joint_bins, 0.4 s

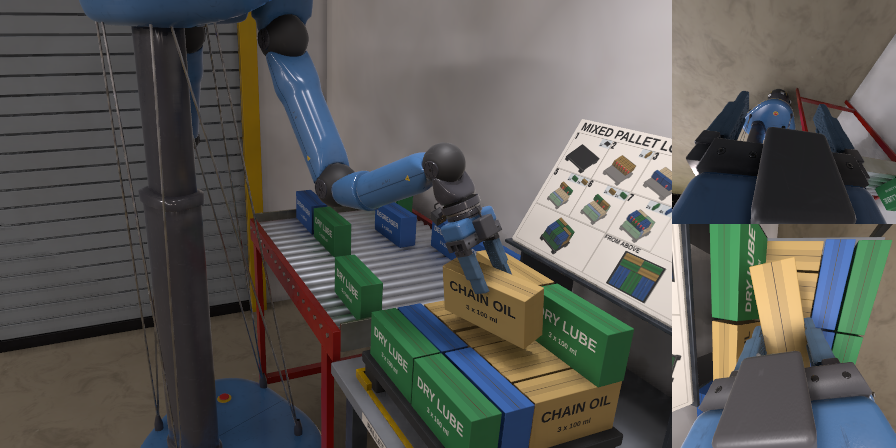R joints 96 28 89 9 -90 4, 50 -820 243, 11 -46 -88, -98 10 -17, 55. L joints 69 21 89 0 -110 1, 252 657 156, 0 0 -100, 94 -34 0, 94. Torso joints 789. Base. Camera -809 -1290 687, 66 67 -34, 71 -70 1

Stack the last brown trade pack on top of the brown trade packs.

123 160 70 110 159 168 122 128 128 128 128 128 128 255 128 128 128 128
